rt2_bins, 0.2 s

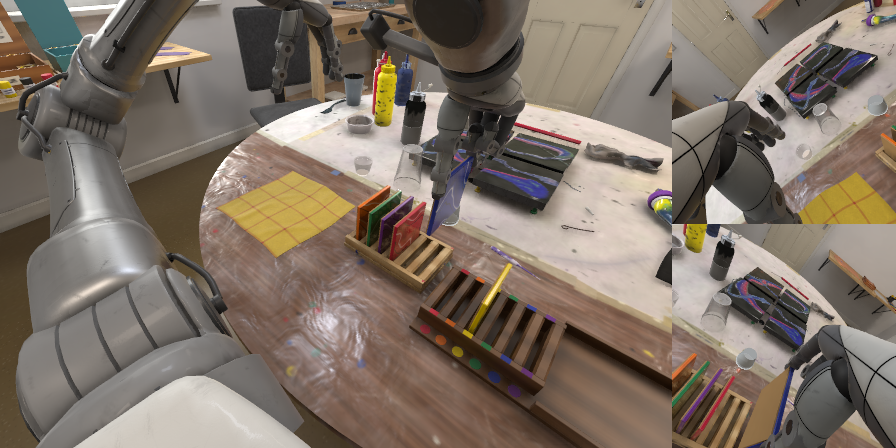R 464 223 204, 0 0 -100, 100 5 0, 59, tips 10 0 134, 16 102 137, 7 48 68, -11 47 60. L 445 507 263, 0 0 -100, -100 0 0, 104, tips 9 10 133, 25 -112 135, 7 -113 135, -11 -113 131. Base. Head 48 40. Camera 110 66 414, 51 56 -65, 74 -67 0

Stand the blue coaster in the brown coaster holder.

0 125 111 128 128 128 128 148 128 128 128 128 128 128 128 128 128 128 128 128 128 128 128 128 128 128 0 128 128 128 128 128 128 128 128 128 128 128 128 128 128 128 128 128
